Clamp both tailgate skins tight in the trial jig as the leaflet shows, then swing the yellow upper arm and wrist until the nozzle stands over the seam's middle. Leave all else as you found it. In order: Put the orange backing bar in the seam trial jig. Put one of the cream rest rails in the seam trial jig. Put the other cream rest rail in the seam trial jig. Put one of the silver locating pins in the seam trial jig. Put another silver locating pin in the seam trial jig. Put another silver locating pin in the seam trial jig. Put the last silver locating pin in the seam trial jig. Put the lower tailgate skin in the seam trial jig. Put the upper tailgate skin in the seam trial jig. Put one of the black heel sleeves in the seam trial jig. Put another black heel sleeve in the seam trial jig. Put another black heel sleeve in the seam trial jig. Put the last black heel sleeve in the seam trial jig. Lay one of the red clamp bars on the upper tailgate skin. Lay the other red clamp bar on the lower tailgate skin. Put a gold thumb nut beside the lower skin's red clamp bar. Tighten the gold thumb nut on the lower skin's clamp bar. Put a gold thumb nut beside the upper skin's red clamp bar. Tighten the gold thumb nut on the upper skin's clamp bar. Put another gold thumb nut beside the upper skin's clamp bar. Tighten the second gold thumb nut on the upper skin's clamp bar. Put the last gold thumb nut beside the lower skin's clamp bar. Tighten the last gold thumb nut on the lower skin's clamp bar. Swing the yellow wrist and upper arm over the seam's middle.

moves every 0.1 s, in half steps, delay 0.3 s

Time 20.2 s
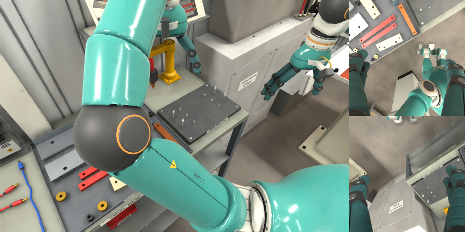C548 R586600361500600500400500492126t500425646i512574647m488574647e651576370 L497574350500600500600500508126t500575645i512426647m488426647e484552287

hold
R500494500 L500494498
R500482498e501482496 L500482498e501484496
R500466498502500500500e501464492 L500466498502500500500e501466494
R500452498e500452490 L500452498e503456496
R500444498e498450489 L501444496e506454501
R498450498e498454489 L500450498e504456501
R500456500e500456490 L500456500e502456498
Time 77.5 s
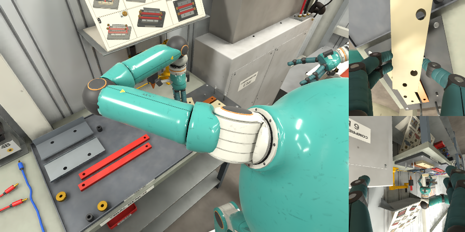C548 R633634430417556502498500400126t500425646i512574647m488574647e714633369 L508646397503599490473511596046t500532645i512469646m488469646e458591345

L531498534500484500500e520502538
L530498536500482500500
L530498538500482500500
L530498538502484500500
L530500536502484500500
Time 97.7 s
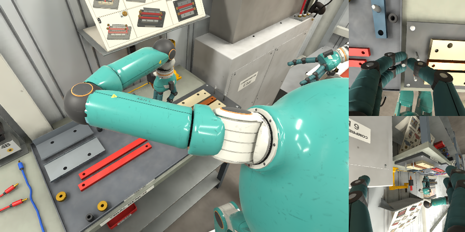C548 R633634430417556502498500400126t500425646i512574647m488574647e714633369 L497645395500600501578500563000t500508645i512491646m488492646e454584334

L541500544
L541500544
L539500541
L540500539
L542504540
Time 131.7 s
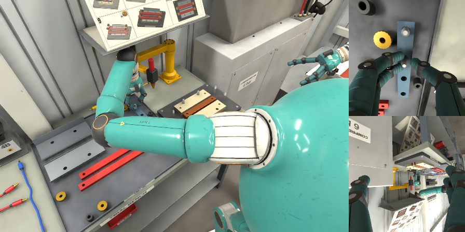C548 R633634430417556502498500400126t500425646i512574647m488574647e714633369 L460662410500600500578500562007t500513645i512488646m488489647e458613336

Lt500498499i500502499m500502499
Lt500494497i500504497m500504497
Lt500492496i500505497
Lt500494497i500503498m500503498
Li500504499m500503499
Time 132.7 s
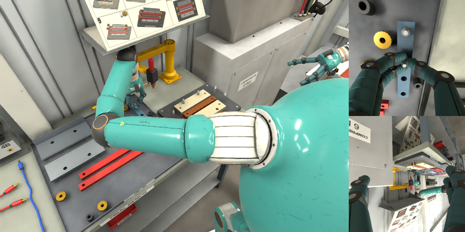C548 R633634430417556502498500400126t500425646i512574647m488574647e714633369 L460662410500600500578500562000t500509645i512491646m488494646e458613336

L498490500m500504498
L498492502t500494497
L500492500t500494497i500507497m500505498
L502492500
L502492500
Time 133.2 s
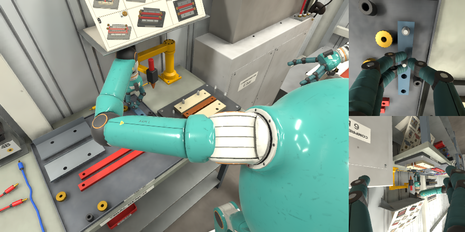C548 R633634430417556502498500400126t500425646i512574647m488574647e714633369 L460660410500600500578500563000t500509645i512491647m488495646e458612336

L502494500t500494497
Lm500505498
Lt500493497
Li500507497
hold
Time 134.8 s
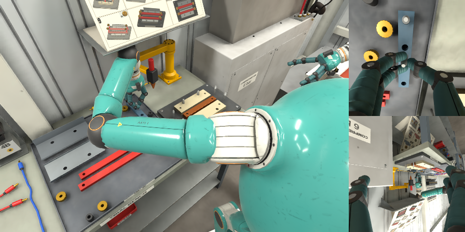C548 R633634430417556502498500400126t500425646i512574647m488574647e714633369 L464658405500600500578500562000t500508644i512492646m488495646e456610331

L532500459
L529498460
L530496467
L529494471
L526488476
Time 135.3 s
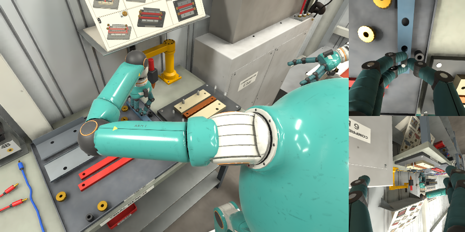C548 R633634430417556502498500400126t500425646i512574647m488574647e714633369 L473657394500600500578500562000t500508644i512492646m488495646e454606323

L525482482
L528478491
L531474495
L533470500
L536468500e500482522
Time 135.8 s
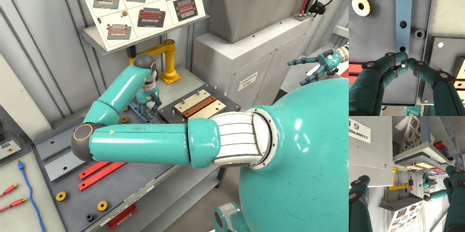C548 R633634430417556502498500400126t500425646i512574647m488574647e714633369 L480654389500600500578500563000t500508644i512492646m488495646e453604320

L544472502e501482529
L552480505e504488537
L561488513e508494546
L564492515e513498553
L566496516e514498557
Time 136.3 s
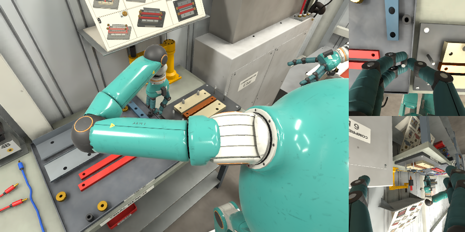C548 R633634430417556502498500400126t500425646i512574647m488574647e714633370 L490646389500600500578500563000t500508644i512492646m488496646e453601327

L571502514e518500560
L572500517e524498563
L572498519e527494566
L570500520e529492566
L572496521e535498567
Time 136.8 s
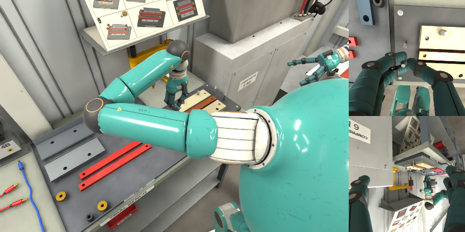C548 R633634430417556502498500400126t500425646i512574647m488574647e714633369 L509645393500600500578500563000t500508644i512492646m488496645e458600343

L572496521e539494566
L572500521e540490562
L566502518e541498556
L561504513
L553506511
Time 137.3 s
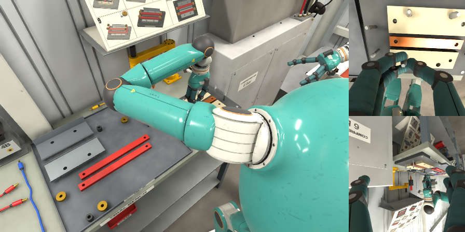C548 R633634430417556502498500400126t500425646i512574647m488574647e714633369 L528645399500600500578500562000t500508644i512492646m488496645e467599361

L545504512e533502534
L541508511e527488529
L536510512e524486524
L531510511e523496520
L525514508
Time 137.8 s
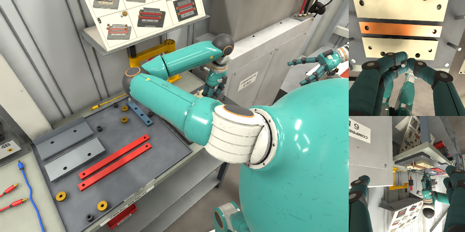C548 R633634430417556502498500400126t500425646i512574647m488574647e714633369 L543646403500600500578500562000t500508644i512492646m488496645e477599373

L517516505
L510516502
L502516498
L500514498
L500510500
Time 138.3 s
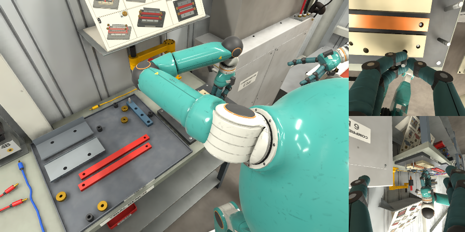C548 R633634430417556502498500400126t500425646i512574647m488574647e714633369 L550650405500600500578500563000t500508644i512492646m488496645e482600376

L500506500
hold
hold
hold
L498500500499500504500
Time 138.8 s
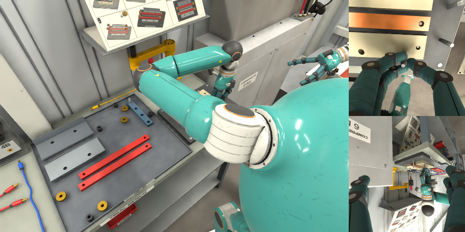C548 R633634430417556502498500400126t500425646i512574647m488574647e714633369 L550653405500600500578500562000t500508644i512492646m488496645e482601376

L498502500497500506500
L498502500497500508500
L498502500497500508500
L498504500497500508500
L498504500497500506500
hold
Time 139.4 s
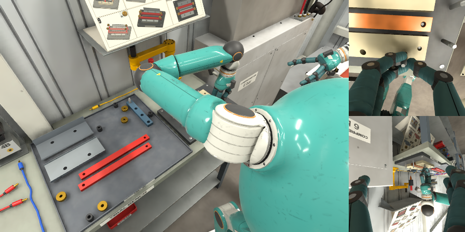C548 R633634430417556502498500400126t500425646i512574647m488574647e714633369 L550653405496600498578505562000t500508644i512492646m488496645e483601378

L500500500500500502500
hold
hold
hold
L502500500
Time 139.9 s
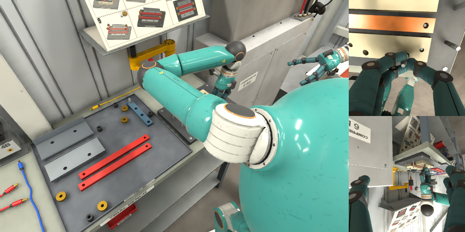C548 R633634430417556502498500400126t500425646i512574647m488574647e714633369 L549654405492600496578509562000t500508644i512492646m488496645e485601379

L502502500
L502504500
L500506500
L500506502
L500508500
L500508500
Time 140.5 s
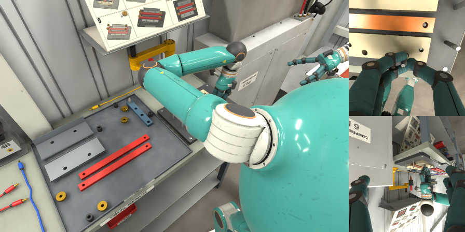C548 R633634430417556502498500400126t500425646i512574647m488574647e714633369 L550654405492600496578509562000t500508644i512492646m488496645e485601379

L500506500
L500506500
L500506500
L500506500
L500506498
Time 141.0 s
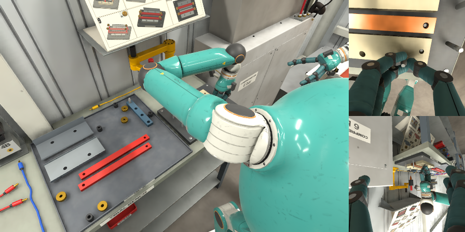C548 R633634430417556502498500400126t500425646i512574647m488574647e714633369 L550656405492600496578508562000t500508644i512492646m488496645e485602379

L498506498
hold
hold
hold
Lt500496498i500505498m500502499
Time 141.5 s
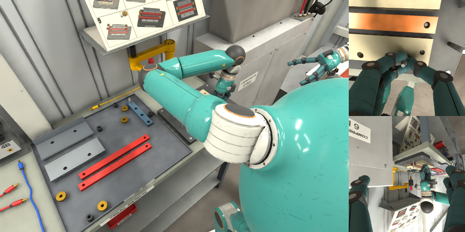C548 R633634430417556502498500400126t500425646i512574647m488574647e714633369 L549658405492600496578508562000t500508644i512492646m488496645e485603378

Lt500502499i500498499m500495500
Lt500510501i500491500m500487501
Lt500512501i500489500m500485501
L500500500t500511502i500489501m500484502
Lm500491501
Lt500502500i500497500m500497500
hold
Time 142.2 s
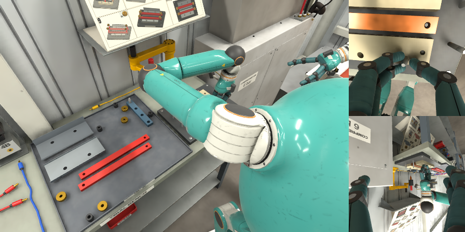C548 R633634430417556502498500400126t500425646i512574647m488574647e714633369 L549658405492600496578509562015t500517645i512484646m488485646e485603378

Li500501500m500501500
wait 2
L500498500500500498500
L500496500
L500492500501500496500
L502486500503500494500
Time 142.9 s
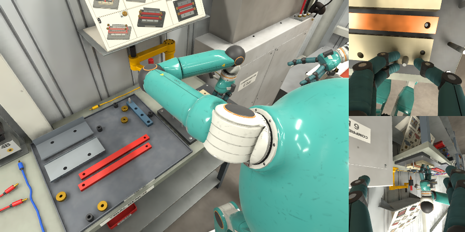C548 R633634430417556502498500400126t500425646i512574647m488574647e714633369 L549658405492600497578508562023t500520645i512481647m488480647e485603378

L500482498503500494500
L498480498503498494500
L494482497503500494500
L489484496503500494500
L480488497501500496500
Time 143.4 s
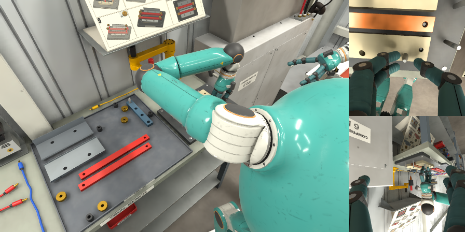C548 R633634430417556502498500400126t500425646i512574647m488574647e714633369 L549653404497600499578503563023t500520645i512481647m488480647e482602377

L473490493
L469490491500500498500
L465492492
L459494491
L455494490
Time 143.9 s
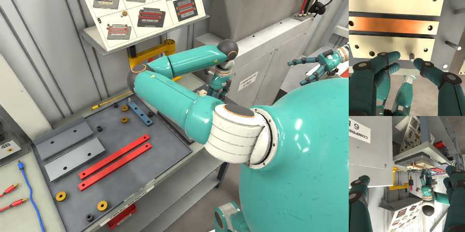C548 R633634430417556502498500400126t500425646i512574647m488574647e714633369 L544650403500600500578500563023t500520645i512481647m488480647e476600372

L451494489
L447496487
L444500486
L441500488
L437500489
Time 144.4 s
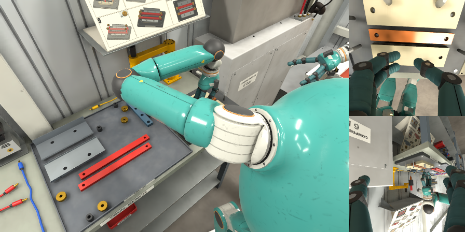C548 R633634430417556502498500400126t500425646i512574647m488574647e714633369 L530649399501600500578499563023t500520645i512481647m488480647e467597361

L435498489
L437498487
L438500485
L436500485
L438500485
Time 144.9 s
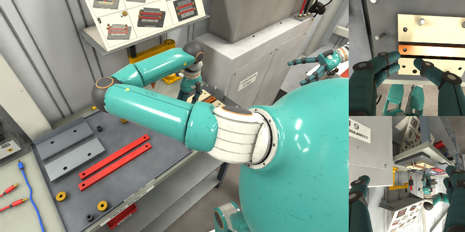C548 R633634430417556502498500400126t500425646i512574647m488574647e714633369 L514648396501600500578499563023t500520645i512481647m488480647e458593346

L438502485e485470449
L441504488
L446506486
L447506487
L450512485
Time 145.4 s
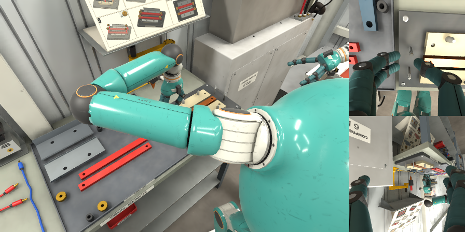C548 R633634430417556501498500400126t500425646i512574647m488574647e714633370 L497649392501600500578499563023t500520645i512481647m488480647e453586331

L451512487
L457512490
L463512493
L468516498
L473518503
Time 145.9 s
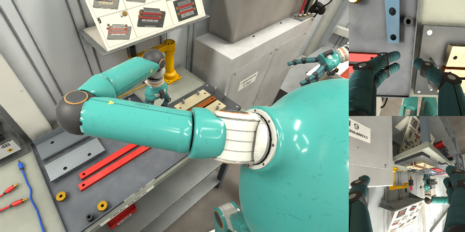C548 R633634430417556502498500400126t500425646i512574647m488574647e714633370 L484652388501600500578499563023t500520645i512481647m488480647e452582321

L480520509
L486522512
L488520512
L488516510
L491510507
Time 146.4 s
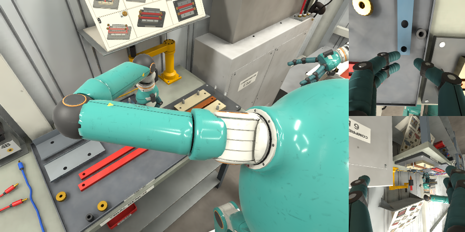C548 R633634430417556502498500400126t500425646i512574647m488574647e714633370 L477657390501600500578499563023t500520645i512481647m488480647e452583321

L495506503
hold
hold
hold
hold
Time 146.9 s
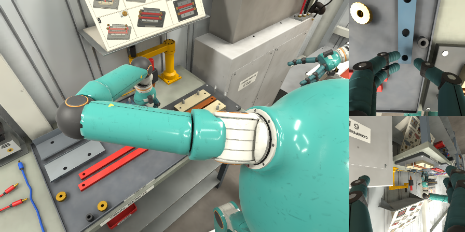C548 R633634430417556502498500400126t500425646i512574647m488574647e714633370 L475660391500600500578500563023t500520645i512481647m488480647e452585322

Le499520496
Le499536496
L500502500e499542494
Le501544496
Le503546496
Le505552497
Le506556499
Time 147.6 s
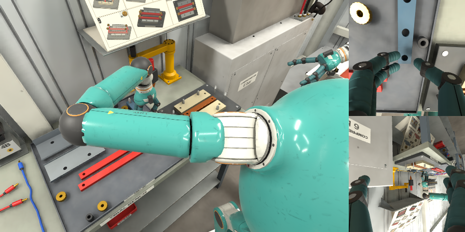C548 R633634430417556502498500400126t500425646i512574647m488574647e714633369 L475659391501600500578499563023t500520645i512481647m488480647e452593320

Le508562499
Le512566502
Le517566505
Le521568508
Le521558510
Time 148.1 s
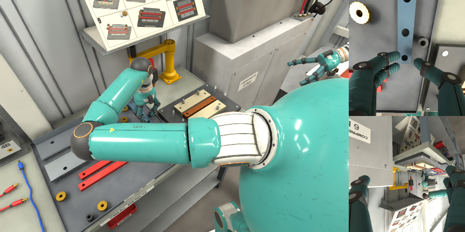C548 R633634430417556502498500400126t500425646i512574647m488574647e714633369 L475660391501600500578499563023t500520645i512481647m488480647e454609320

hold
hold
hold
hold
L497500504
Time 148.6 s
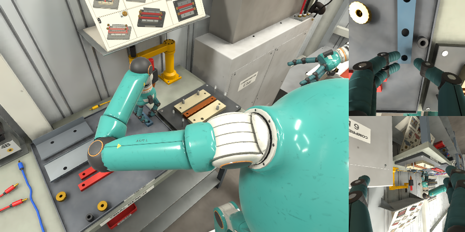C548 R633634430417556502498500400126t500425646i512574647m488574647e714633369 L475660391501600500578499563023t500521645i512481647m488480647e457620321

L492500509e497486506
L487500516e492474509
L482500523e491470515
L477502528e492470521
L474500534e496472524
